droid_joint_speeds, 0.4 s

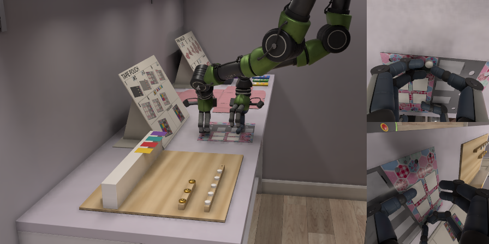R joints -23 1 77 3 -77 -70, 415 25 24, -3 69 -73, -3 73 69, 40, tips 0 -29 130, 12 28 130, -12 28 131. L joints -16 17 56 42 -58 101, 536 25 6, 0 0 -100, 23 -97 0, 9, tips 0 14 129, 12 -16 131, -12 -9 129. Torso joints 777. Base. Camera -81 1583 562, 40 -87 -29, -91 -41 -3

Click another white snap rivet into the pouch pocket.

[0.00, 0.00, 0.00, 0.00, 0.00, 0.00, 0.57, 0.000, 0.000, 0.000, 0.000, 0.000, 0.000, 0.000, 0.000, 0.000, 0.03, -0.15, 0.48, -0.11, -0.25, 0.24, 0.83, 0.000, 0.010, 0.003, 0.000, -0.002, 0.000, 0.000, -0.016, 0.003, 0.000, 0.000, 0.000, 0.000]
